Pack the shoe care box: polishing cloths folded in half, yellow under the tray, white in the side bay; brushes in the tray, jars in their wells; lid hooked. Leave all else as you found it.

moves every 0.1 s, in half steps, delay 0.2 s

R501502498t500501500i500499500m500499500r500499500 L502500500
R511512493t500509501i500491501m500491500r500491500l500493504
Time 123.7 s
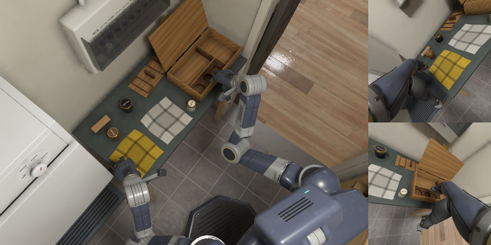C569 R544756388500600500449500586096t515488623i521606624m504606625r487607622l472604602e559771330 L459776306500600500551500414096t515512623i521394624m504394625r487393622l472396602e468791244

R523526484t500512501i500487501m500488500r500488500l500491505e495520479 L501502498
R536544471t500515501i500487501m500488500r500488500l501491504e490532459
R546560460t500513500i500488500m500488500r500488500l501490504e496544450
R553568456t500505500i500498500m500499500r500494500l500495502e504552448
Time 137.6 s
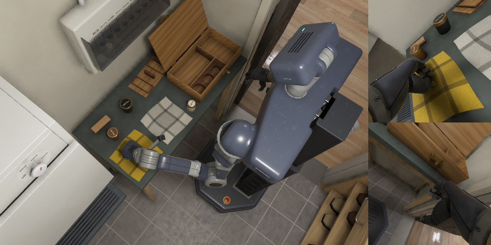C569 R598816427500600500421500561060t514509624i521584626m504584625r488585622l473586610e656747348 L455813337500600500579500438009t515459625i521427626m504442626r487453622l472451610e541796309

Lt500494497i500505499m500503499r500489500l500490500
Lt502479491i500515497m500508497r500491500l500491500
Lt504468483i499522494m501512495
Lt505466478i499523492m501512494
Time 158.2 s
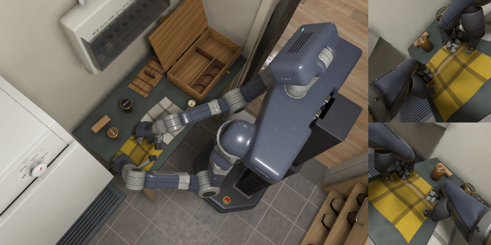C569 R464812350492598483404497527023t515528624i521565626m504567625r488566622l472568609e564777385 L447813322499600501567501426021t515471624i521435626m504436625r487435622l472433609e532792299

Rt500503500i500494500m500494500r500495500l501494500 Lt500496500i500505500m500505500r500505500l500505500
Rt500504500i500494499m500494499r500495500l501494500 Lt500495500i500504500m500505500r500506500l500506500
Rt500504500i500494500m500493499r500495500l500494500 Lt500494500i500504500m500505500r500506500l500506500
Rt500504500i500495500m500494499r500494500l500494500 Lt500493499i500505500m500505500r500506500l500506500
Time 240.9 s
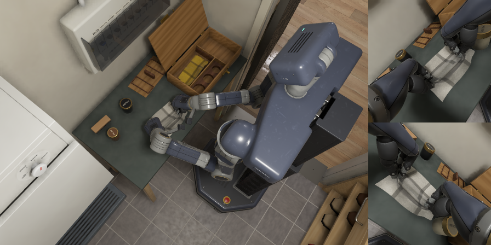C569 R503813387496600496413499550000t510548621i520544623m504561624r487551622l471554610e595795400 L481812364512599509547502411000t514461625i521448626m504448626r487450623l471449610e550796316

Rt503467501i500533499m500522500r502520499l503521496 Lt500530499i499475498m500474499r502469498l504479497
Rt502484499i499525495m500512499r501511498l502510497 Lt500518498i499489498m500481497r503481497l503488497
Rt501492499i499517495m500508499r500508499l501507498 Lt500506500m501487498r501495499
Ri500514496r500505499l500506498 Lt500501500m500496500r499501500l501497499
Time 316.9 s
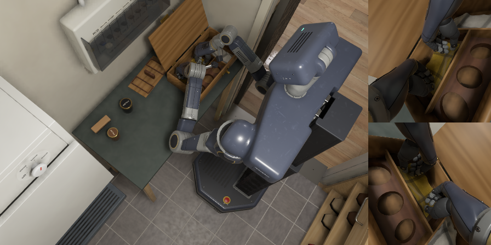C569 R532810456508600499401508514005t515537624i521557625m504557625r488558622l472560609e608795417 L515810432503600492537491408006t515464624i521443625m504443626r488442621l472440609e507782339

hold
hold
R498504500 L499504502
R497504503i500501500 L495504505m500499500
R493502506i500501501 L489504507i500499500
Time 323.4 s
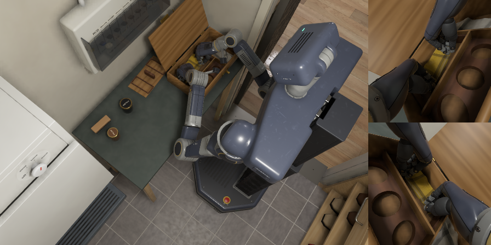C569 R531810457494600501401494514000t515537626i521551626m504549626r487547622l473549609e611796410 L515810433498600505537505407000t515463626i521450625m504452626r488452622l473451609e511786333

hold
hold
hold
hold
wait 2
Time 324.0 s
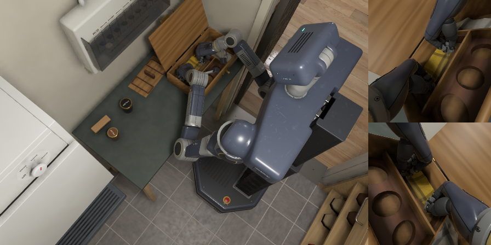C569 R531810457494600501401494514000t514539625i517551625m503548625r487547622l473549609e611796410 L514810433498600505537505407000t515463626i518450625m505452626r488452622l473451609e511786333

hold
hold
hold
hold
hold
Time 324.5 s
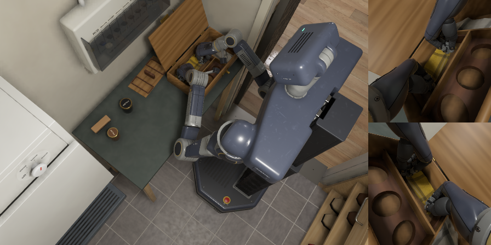C569 R531810457494600501401494514000t515539625i517551626m503548625r487547622l473549609e611796410 L514810433498600505537505407000t515463626i518450625m505452626r488452622l473451609e511786333

hold
hold
hold
hold
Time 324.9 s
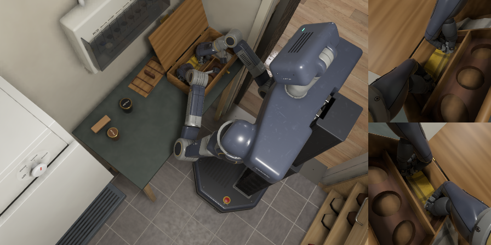C569 R531811457494600501401494514000t516541625i516554626m503546625r487547622l473549609e611796410 L514810433498600505537505407000t515463626i518450625m505452626r488452622l473451609e511786333

hold
hold
hold
hold
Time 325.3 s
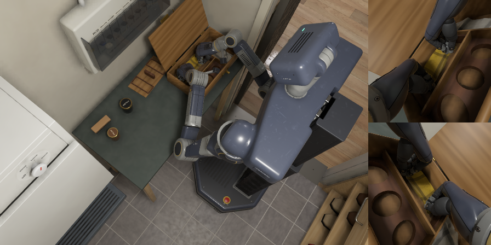C569 R531811457494600501401494514000t517542625i516555626m503546624r487547622l473549609e611796410 L514810433498600505537505407000t515463626i518450625m505452626r488452622l473451609e511786333

hold
hold
Rt501524489
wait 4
R500500500 L498502500
R500494500 L498496500
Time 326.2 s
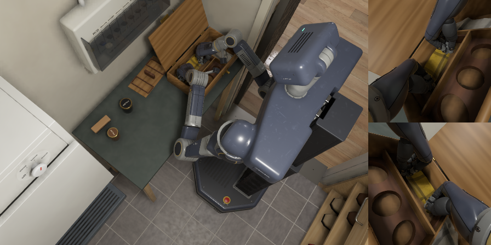C569 R531811457495600501401494514000t517542625i516554626m503545624r487547622l473549609e611796410 L514810433498600505537505407000t515463626i518450625m505452626r488452622l473451609e511786333

R498490500 L498492500
R498488500 L500488500
R500486498 L500486500
R500488498 L500486500
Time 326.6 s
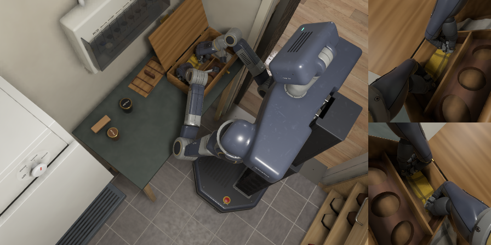C569 R531809457495600501401495514000t517542625i516554626m504544624r487547622l473549609e611796412 L514809433498600505538505407000t515463626i517450625m505452626r488452622l473451609e511786334

hold
hold
hold
hold
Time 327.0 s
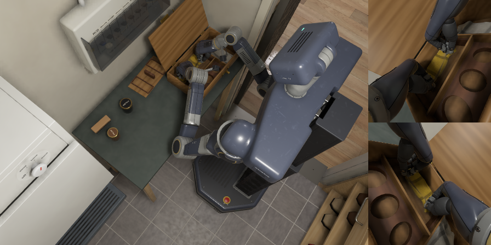C569 R531807457495600501401495514000t517542625i516554626m504544624r487547622l473549609e610796413 L514807433498600505537505407000t515462626i517450625m505452626r488452622l473451609e510785335

hold
hold
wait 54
R500494500 L500494500502500501500
R500486502500500502500 L498486500e490494500
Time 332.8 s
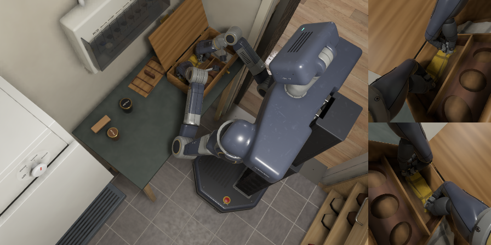C569 R531807457495600501401495514000t517542625i516554626m504544624r487547622l473549609e610796413 L514807433498600505538505407000t515462626i517449625m505452626r488452622l473451609e510785335

R499480502501500504500 L494480501502500501500e486492503
R497476503501500504500 L494478501504500501500e489494505
R495476503501500506500 L495476503505500503500
R493476506501500506500 L493474504505500503500
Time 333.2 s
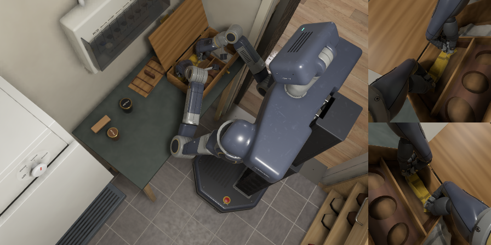C569 R530804458493600501401493514000t518542625i516554626m504544624r487547622l473549609e610795415 L513803434497600506537507408000t515462626i517449625m505452626r488452622l473451609e508784335

R493476506499500506500 L493476506505500503500
R491476506499500506500 L491478506507500502500
R490476509502500508500 L489478507507500502500
R490478509502500508500 L489476507507500502500
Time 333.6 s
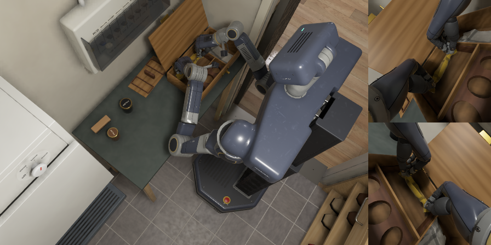C569 R528797460488599501402488514000t518542625i516554626m504544624r487547622l473549609e608795419 L511797436495599511537512408000t515462626i517449625m505452626r488452622l473451609e506782336

R490478509501500506500 L489476507507500502500
R489478507501500506500 L489478507507500502500
R489478507501500506500 L490478509505500503500
R490478509501500506500 L490478509505500503500
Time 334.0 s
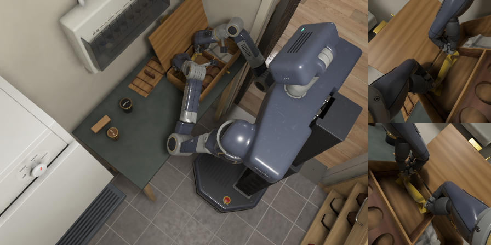C569 R525792462483599503402483514000t518543624i516554626m504541622r487547622l473549609e606794422 L508792438494599516537517409000t515462626i517449625m505452626r488452622l473451609e505781337

R490482509499500506500 L489482507507500502500
R492482508499500506500 L489484507
R493488504501500506500 L491488504504500501500
R495492503 L495492503
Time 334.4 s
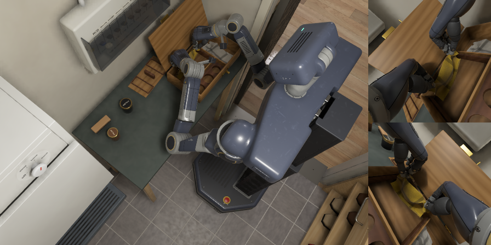C569 R523788464480598503403479514000t518543624i516554626m504541622r487547622l473549609e605793425 L505788440492598519537521409000t515462626i517450625m505452626r488452622l473451609e504780338

L498496500
hold
hold
hold
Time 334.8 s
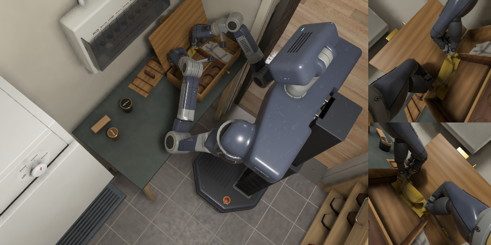C569 R522786465478597503404478514000t518544624i516554626m504540621r487547622l473549609e604792427 L504786441492598520537522410000t515462626i517450625m505452626r488452622l473451609e503779339

hold
hold
hold
R501500496
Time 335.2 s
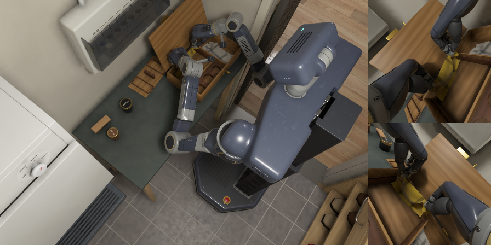C569 R522786465478597503404478514000t519544624i516554626m504541622r487547622l473549609e604792427 L504786441492598520537522410000t515462626i517450625m505452626r488452622l473451609e503779339

hold
hold
hold
hold
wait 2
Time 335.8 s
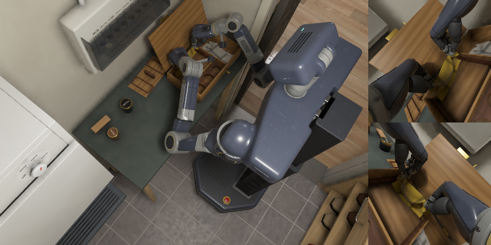C569 R522786464478597503404478514000t519544624i516554626m504541622r487547622l473549609e604792426 L504786441492598520537522410000t515462626i517450625m505452626r488452622l473451609e503779339

hold
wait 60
R500502500 L500502498502500501500
R497502503501500506500 L496502501507498502500
R493502506501502512500 L491502506512498505500
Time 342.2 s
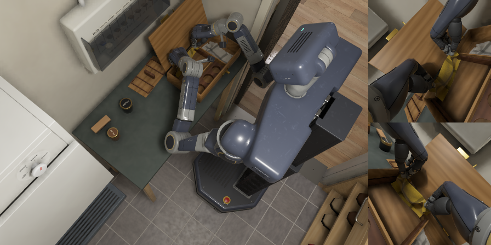C569 R521786464478597503404478514000t519544624i516554626m504541622r487547622l473549609e604792426 L504786441492597521537523410000t515462626i517449625m505451626r488452622l473451609e503779338

R492504508502504518500 L487502507516496508500
R490506511504506524500 L485504508521494509500
R488512511504506526500 L485508508523494509500
R490516509506506523500 L489514507521494509500
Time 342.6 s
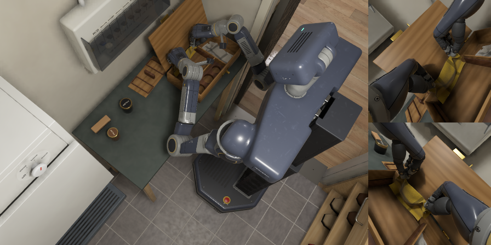C569 R519787466468595505407468515000t519544624i516554626m504541622r487547622l473549609e606794423 L501786443487595530538533413000t515462626i517449625m505451626r488452622l473451609e505782336

R497522503504506516500 L495520503514494507500
R501526498 L502524500e517510486
R507526494500500498500t499519492i504483494m500501501 L507522494498500500500e506502490
R510526491498498492500t499521491i503482494 L510522491493502498500t501478492i503510497m500507497e499500496
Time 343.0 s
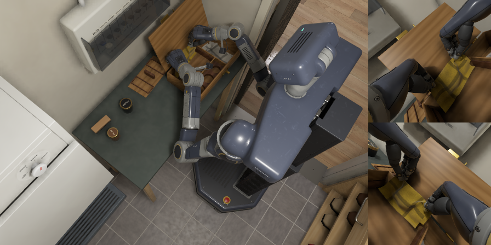C569 R517791468455589510413454518000t519544624i516554626m504541622r488545621l473549609e609796413 L499790444480589541539545420000t515462626i517450625m505451626r488453622l473451609e512787330

R514522488497498486500t497519492i501483494 L514518490488502495500t501484495i503507498m500505498e495498503
R517516486496496484500t496521490i499482493 L518512488486504493500
R519514483496496482500t498522490i501481493m500499500 L523508484484506492500t500484494m500505497
R520516481495496481500m500499500r501496498 L523506484484504492500t499483494i499508497
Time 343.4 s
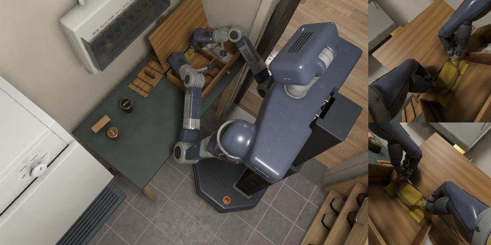C569 R520794466462592508409461517000t521543624i521554627m504541622r487549622l473549609e610796413 L502793442484593534539538416000t517461626i521449626m504452626r488453622l473451609e511786330

R522518478495494479500 L521504485484504494500
R521508483497492480500 L521504485482506494500i499509497
R521506483497492480500 L523506484482508492500t500483494
R521508483497492480500 L521510485482508492500t500482494
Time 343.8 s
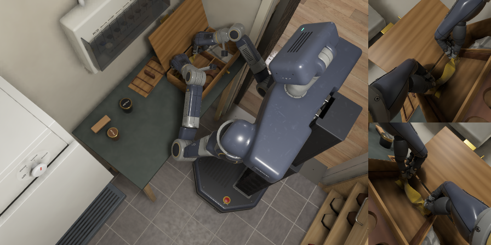C569 R524796462474596504405474515000t519545624i522555627m504540622r488545620l473549609e609796414 L506795439490596524538526411000t517461625i521448626m504453626r488453622l473451609e509785332

R519510483497490480500 L520514487482510492500t500482493i499510496
R517512484499490480500 L520516487480510493500t500481493
R515514484499490480500 L518518488480510494500
R513516487499490480500 L516520488480512494500t500481493i499511496m501505498
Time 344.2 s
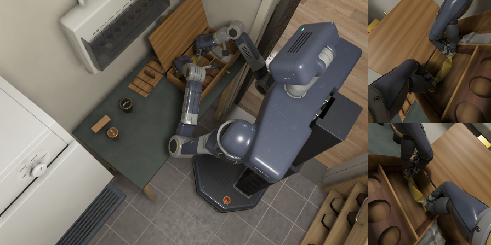C569 R529799458490600501401490508000t519545624i522555627m504540622r488545620l473549609e608795418 L512797435497600509532509406000t517460625i521448626m504453626r488453622l473451609e506782336

R514518488499490480500 L516522490480510494500
R511520487499488480500e497494523 L516522490482510494500t500480492m500505497
R511522487500490482500 L514524490483510496500i499512495
R510524491500492484500 L511526493485508495500t500479492
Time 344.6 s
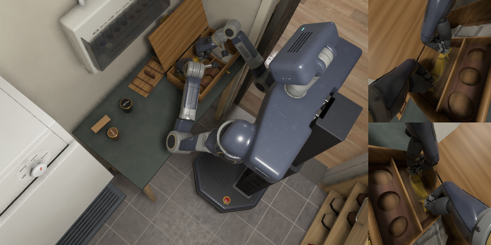C569 R532803455506600500400506500000t519545624i522555627m504540622r488545620l473549609e607794422 L515802432501600494524494403000t517460625i521448626m504453626r488453622l473451609e504780340

R508524490501492485500 L509526494487506497500
R504522493501494487500 L507522494489506497500t500479492m501504498
R503518495500496492500 L505518497491504498500
R503512497501498496500 L502514500496502499500t500479491i497514495
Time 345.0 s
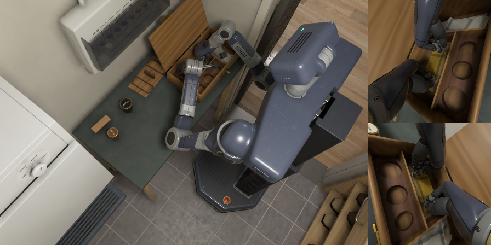C569 R534807454516599501401516495000t519545624i522555627m504540622r488545620l473549609e606793424 L517806431503599485519484403000t518459625i523447626m503454625r488453622l473451609e504779342

R504508499 L502508500498502500500m501505498
L501504498t500478490i498515494
hold
R500500498 Lm501504497
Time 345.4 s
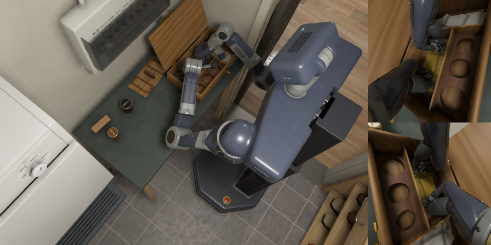C569 R535809454519598502402519494000t519545624i522555627m504540622r488545620l473549609e606793424 L517809431503598481517481403000t517459625i522448626m504455625r488453622l473451609e504778343

Lt500477490
Lt500476490m501504497
Rm500501500 Li496515494
R500500500t498513494i499487495m500506501r500505501l499504500 L500500500t499485493i497509496m500499499r499496500l499496501
R498500500t497497499i499499498m499515503r500508500l499509500 L498500500t498500498i498495500m499490500r500493499l499492501
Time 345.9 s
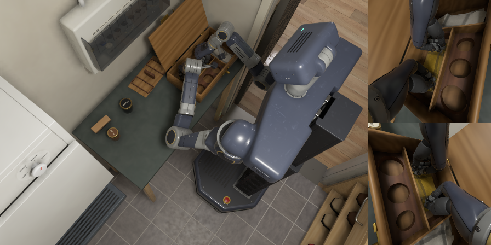C569 R534809454519598502402519494000t519545624i522555627m504540622r488545620l473549609e606793424 L517809431503598481517481403000t518458625i523447627m505454625r488453622l473451609e504778343

R498500500t496487500i499507499m500519503r499517501l499517501 L499500502t498511500i499491499m499485501r500482502l500487500
R498500500t497486500i499511499m500513501r500514501l500512500 L499500502t497513500i499490499m500485501r500487500
Rt499487501i500510499m500510501 Li500493499m500489500
Rt500495501i500504500r500503500 Lt499504500m500496500l500495500
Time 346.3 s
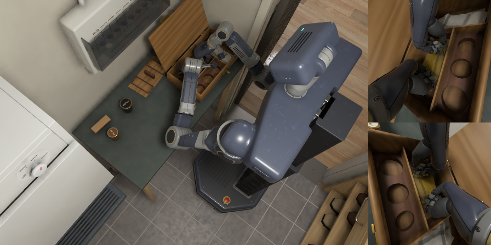C569 R534809454519598502402519494010t515534624i521560626m504558625r487561621l472564610e605793425 L516809431503598481517481403011t515466624i521439626m504440625r488438623l472439609e503778343

Rt500500501i500499500l500501500 Lt500501500i501500500
Rt500502500m500501500 L501502498i500501500
hold
hold
hold
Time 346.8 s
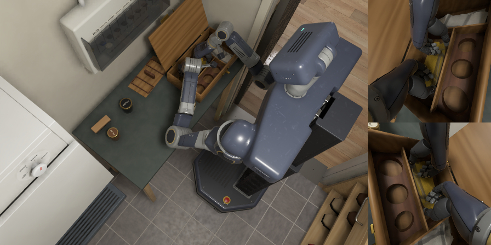C569 R534809454519598502402519494018t515530625i521563626m504564625r488563621l472566610e605793425 L516809431503598481517481403019t515470624i521437625m504436625r487436621l473434609e503778343

R500494500 L501492498502498500500e494494499
R500484500499502502500 L500484498504498501500
R500474500499504506500 L498474500507496502500
R500468500500504510500 L498468500509494502500
R499466502501506512500 L496466501511494502500
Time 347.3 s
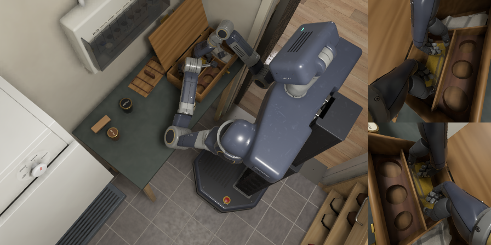C569 R534806455517598501402517494017t515531624i521563626m504564625r488563621l472566610e605792425 L516806431503599483518483403019t515470624i521437625m504436625r487436621l472434609e502777343

R499466502499508513500 L496466501511492503500
R499468502498508511500 L498470500511492503500
R499472502500508510500 L498472500511492502500
R500478502500506508500 L498478500509494502500
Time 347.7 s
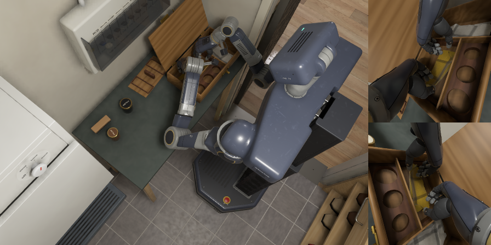C569 R533798455508600500400508500017t515531624i521563626m504564625r488563621l472566610e605792426 L515798432502600492524492403019t515470624i521437625m504436625r487436621l472434609e502777342

R500486502499504506500 L498484499505496503500
L500494498502498501500
hold
R501500498
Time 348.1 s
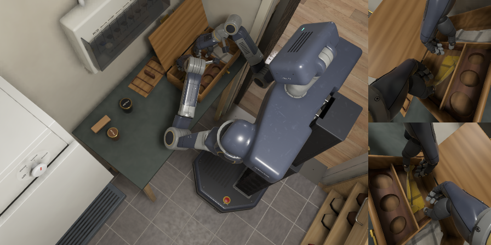C569 R532794456503600500400503503017t515531624i521563626m504564625r488563621l472566610e605792426 L514794433501600497527497404019t515470624i521437625m504436625r487436621l472434609e502777342

hold
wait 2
R502502493500506498500t500492500i500508500m500508500r500508500l500508500 L501500498502504500500
R505502488500512498500t500483500i500517500m500516500r500512500l500513500 L499500496504508501500
R508502482499516496500t500477500i500523500m500523500r500518501l498522499 L496500493509512502500
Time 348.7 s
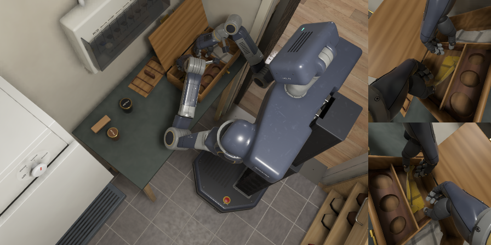C569 R532794456504600500400504505021t515529624i521565626m504566625r487565621l472568610e605792426 L515794433501600497526497404019t515470624i521437625m504436625r487436621l472434609e502777341

R507502478501518494500t500474500i500525500m500521501r500522501l499523497 L498500490511514502500
R507504478501520494500t500474499i500524499m500525500r500524500l500522493 L498502492511516502500
R507506480499522496500t500481498i500516498m500519499r500523499l501514494 L499502494511516502500
R507510480499522496500i500509498l501508496 L499502494511516502500
